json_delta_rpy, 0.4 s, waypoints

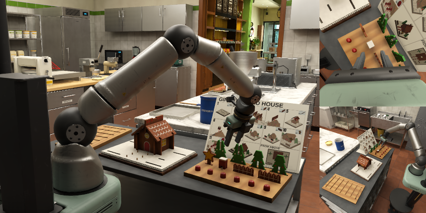R 599 -279 145, 26 32 -91, 86 -50 7, 46. Base. Camera -563 -614 525, 85 49 -20, 50 -87 1

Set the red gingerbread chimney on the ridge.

{"arm": {"position": {"x": 16.3, "y": 36.0, "z": -28.6}, "rotation": {"roll": -16.6, "pitch": 12.6, "yaw": 16.6}}, "base": {"forward": 0.0, "left": 0.2, "turn_left": 0.0}}
